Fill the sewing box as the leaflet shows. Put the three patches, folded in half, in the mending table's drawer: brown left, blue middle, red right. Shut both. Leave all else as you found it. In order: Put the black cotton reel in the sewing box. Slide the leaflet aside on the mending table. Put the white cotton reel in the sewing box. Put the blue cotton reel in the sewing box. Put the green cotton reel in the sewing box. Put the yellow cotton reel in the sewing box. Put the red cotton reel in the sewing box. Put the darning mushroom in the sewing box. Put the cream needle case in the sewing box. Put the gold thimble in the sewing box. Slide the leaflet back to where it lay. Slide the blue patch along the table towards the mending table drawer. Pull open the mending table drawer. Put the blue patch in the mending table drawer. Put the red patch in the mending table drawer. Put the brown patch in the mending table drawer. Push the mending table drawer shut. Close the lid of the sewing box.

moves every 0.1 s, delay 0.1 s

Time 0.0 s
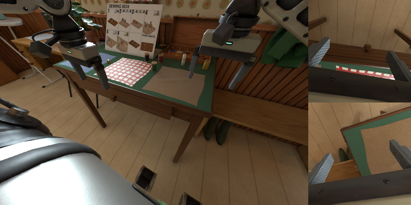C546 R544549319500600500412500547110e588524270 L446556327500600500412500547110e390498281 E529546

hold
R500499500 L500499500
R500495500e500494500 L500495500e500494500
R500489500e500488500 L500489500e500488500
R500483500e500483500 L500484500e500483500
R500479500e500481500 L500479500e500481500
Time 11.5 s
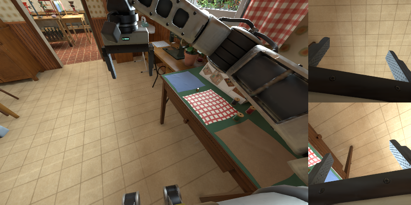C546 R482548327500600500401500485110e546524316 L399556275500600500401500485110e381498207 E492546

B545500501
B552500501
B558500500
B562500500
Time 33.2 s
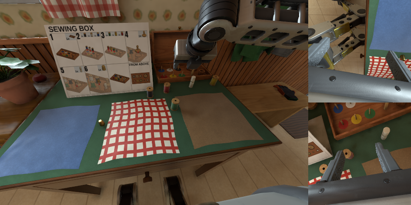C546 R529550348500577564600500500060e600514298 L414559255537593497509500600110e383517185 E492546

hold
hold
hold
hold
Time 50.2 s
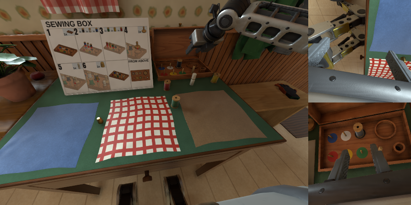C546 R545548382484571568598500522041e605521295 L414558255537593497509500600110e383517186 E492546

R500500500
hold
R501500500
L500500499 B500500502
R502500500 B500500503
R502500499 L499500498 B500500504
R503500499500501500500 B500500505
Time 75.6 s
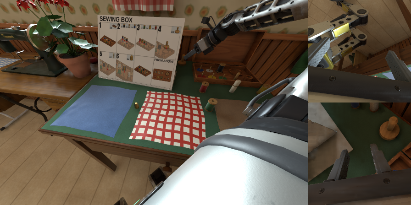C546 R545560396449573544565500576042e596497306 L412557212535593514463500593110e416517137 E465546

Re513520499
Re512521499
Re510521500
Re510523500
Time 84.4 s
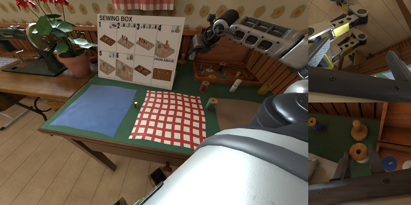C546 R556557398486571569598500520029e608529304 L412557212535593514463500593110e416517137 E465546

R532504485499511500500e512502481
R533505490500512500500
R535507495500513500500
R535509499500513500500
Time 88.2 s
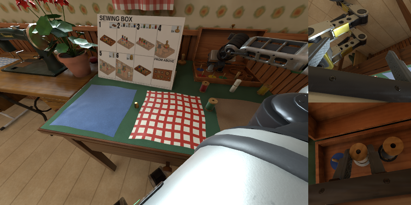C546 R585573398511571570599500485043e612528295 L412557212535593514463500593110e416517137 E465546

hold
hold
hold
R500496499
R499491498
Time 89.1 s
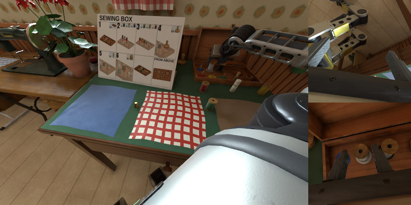C546 R584565396510571569599500486045e613528294 L412557212535593514463500593110e416517137 E465546

R477488499500488500500
R472493501500485500503
R471495501500483500500
R471495502500483500500
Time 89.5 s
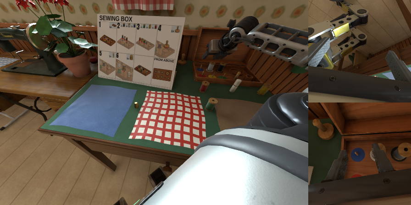C546 R572560395494571570600500509048e612529295 L412557212535593514463500593110e416517137 E465546

R470496504500483500500
R469498506500483500500
R468500511500484500500
R467502514500484500505
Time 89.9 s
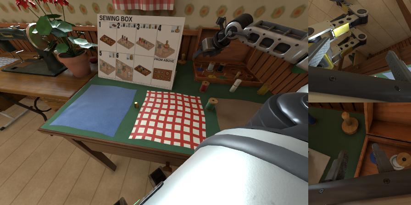C546 R560559397478571567595500531048e611529299 L412557212535593514463500593110e416517137 E465546

R467503515500483500500
R468502516500483500497
R468502516500484500500
R467503515500484500500
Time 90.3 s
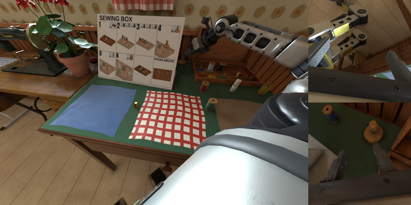C546 R545560404462571559584500554050e604530309 L412557212535593514463500593110e416517137 E465546

R468504515500485500500
R469504516501487500500
R470505518501491500500
R471507521500494500500
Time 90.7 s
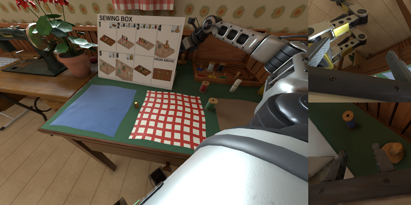C546 R531562411451571550571500570050e594532320 L412557212535593514463500593110e416517137 E465546

R471508522500496500500e470502522
R471509521500498500500e469501520
R474507519501498500500e471500517
R479506517501498500500
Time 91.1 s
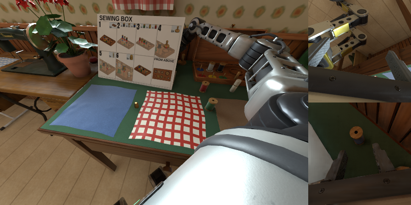C546 R518565420448572546567500574050e581533329 L412556212535593514463500593110e416517137 E465546

R486504512
R491502507
R496501503500500500500
hold
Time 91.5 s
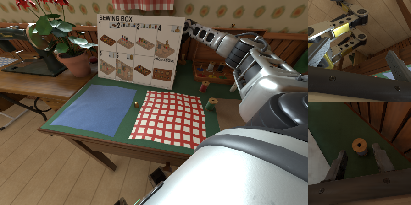C546 R512567425447571546565500576050e571533334 L412556212535593514463500593110e416517137 E465546

hold
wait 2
R500501501
R499502502500500500503
R497505503
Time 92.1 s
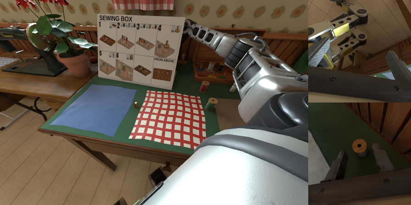C546 R512567425447571546566500576050e571533334 L412556212535593514463500593110e416517137 E465546

R495508504500500500496
R494510504
R494511504500500500496
R495511504
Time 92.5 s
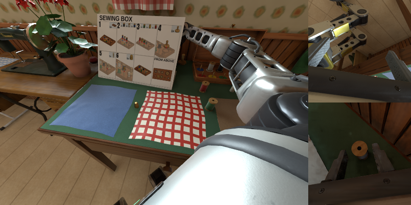C546 R510571426447571546565500576044e568535335 L412556212535593514463500593110e416517137 E465546

R496510504
R497507503
R498504501
hold
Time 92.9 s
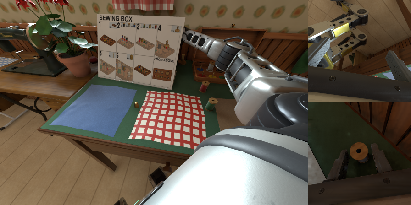C546 R508575428447571546565500576044e565536336 L412556212535593514463500593110e416517137 E465546

hold
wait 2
R500500500500500500496
hold
R500500500500500500496
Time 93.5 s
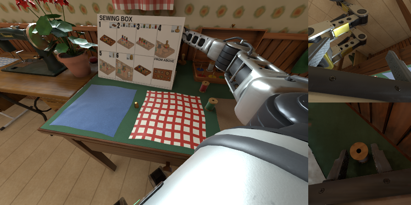C546 R508575428447571546565500576041e565536336 L412556212535593514463500593110e416517137 E465546

hold
R500500500500500500496
hold
R500500500500500500496
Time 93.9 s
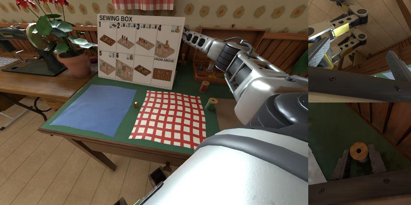C546 R508575428447571546565500576033e565536336 L412556212535593514463500593110e416517137 E465546

hold
R500500500500500500496
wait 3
R501496499500500500506
R503491498
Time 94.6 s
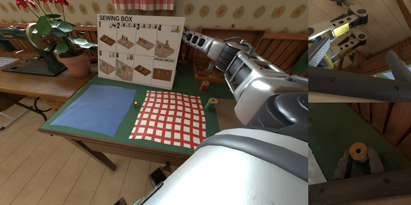C546 R509575428447571546565500576029e565536336 L412556212535593514463500593110e416517137 E465546

R507485495
R510481492
R515478489500501500500
R518477486
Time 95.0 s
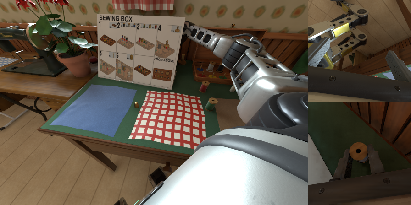C546 R513566425447571547566500575029e572533333 L412556212535593514463500593110e416517137 E465546

R523481481500502500500
R526486479500504500500
R527489479499504501500
R527490480499504501500
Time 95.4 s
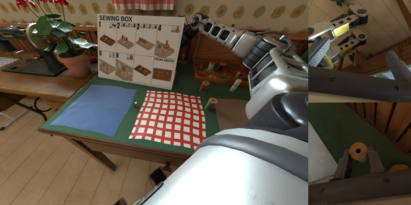C546 R524559416450571549570500572029e586531326 L412556212535593514463500593110e416517137 E465546

R527491480500506500500
R526493480500508500500
R525496482500510500500
R524499484500513500500
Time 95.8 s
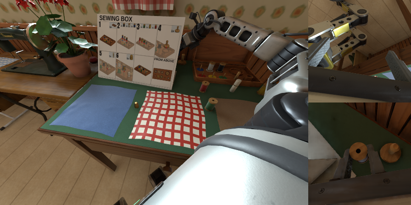C546 R534556408454571554577500564029e595531319 L412556212535593514463500593110e416517137 E465546

R523501486499515500500
R523501487499516500500
R523502487500516500500
R524502486500516500500
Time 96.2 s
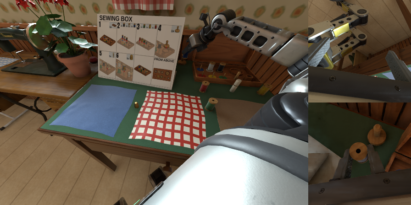C546 R546557401470571564591500542029e604530309 L412556212535593514463500593110e416517137 E465546

R524502487500517500500
R523502489500517500500
R522503492499516500500
R523505495499516500500
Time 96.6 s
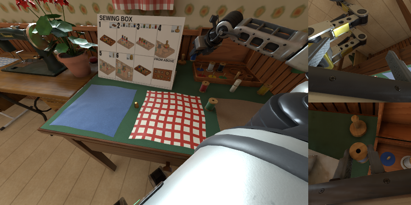C546 R555557397485571569598500521029e608530304 L412556212535593514463500593110e416517137 E465546

R524507497500517500500
R523507499500516500500
R521507500500514500500
R518506500500513500500
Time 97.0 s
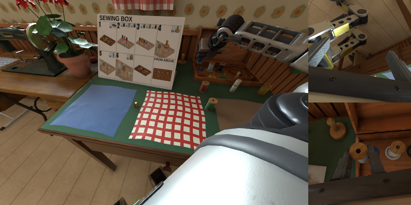C546 R567561396503571570600501495029e609529301 L412556212535593514463500593110e416517137 E465546

R513504500500509499500
R508503500500505499500
R504502500500503500500
R501500500
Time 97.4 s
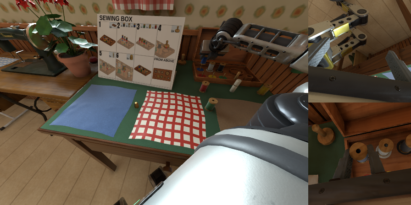C546 R571562396511571570599500485029e609529301 L412556212535593514463500593110e416517137 E465546

hold
hold
R500501502
R500502505
R500503506
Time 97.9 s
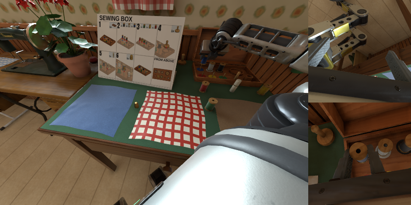C546 R571562396511571570599500484029e609529301 L412556212535593514463500593110e416517137 E465546

R500503507
R500502505
R501501503
R500501502
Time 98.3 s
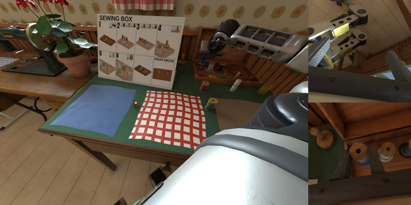C546 R571563399511571570599500485029e608529303 L412556212535593514463500593110e416517137 E465546

R500502501
R500504500
R500506499
R500508499
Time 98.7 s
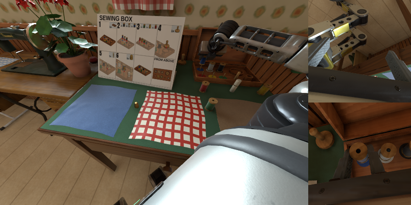C546 R571564400511571570599500485029e608529303 L412556212535593514463500593110e416517137 E465546

R501509500
R501508500
R500508500
R499509500
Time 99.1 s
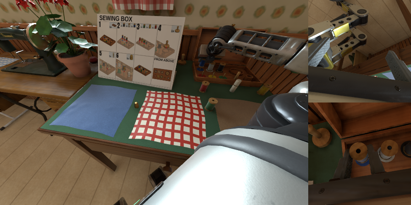C546 R571568399511571570599500485029e608529303 L412556212535593514463500593110e416517137 E465546

R500509500
R500507499
R500506499
R500504500
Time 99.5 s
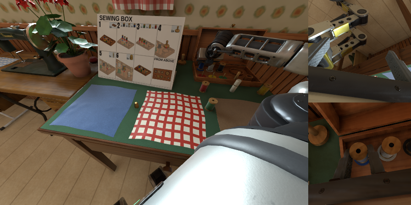C546 R571571399511571570599500485029e608529303 L412556212535593514463500593110e416517137 E465546

R500503500
hold
hold
R500500500499500500514
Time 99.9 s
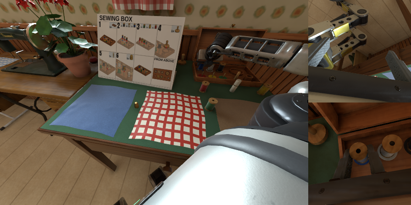C546 R571573399511571570599500485029e608529303 L412556212535593514463500593110e416517137 E465546

R500500500499500500511
hold
hold
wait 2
R500496499
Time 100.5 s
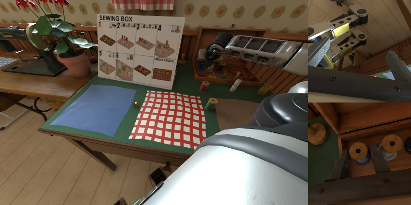C546 R571573399511571569599500485040e608529303 L412556212535593514463500593110e416517137 E465546

R499490498
R499481494e504502496
R498474490e505503494
R496473482499499500500
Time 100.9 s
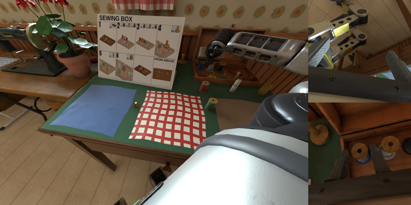C546 R571568398511571569599500485040e608530302 L412556212535593514463500593110e416517137 E465546

R494476475498497500505
R494486471495493501500
R493496469492489501500
R493501468490487500500
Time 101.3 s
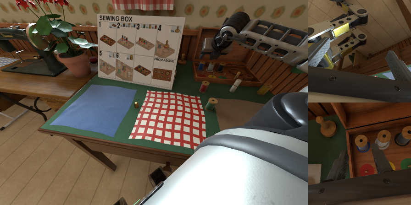C546 R568558386505575566600500492045e612530295 L412557212535593514463500593110e416517137 E465546

R493502468489487500500
R494502468489487500500
R494503468490487499504
R494503467490487499500
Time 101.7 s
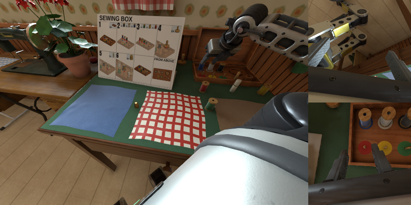C546 R565559372494584554599500512049e615529288 L412557212535593514463500593110e416517137 E465546

R494502465489487498500e504504490
R494501465490487498500
R494501467490487497504
R494502467490487496500
